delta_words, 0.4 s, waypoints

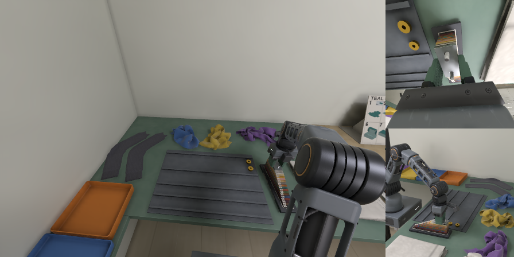R 393 534 451, 0 100 0, 100 0 -1, 35. Base. Camera 628, 0 59 80, 100 0 0

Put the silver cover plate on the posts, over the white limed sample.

R down 3 away 1 close 7 B500500500
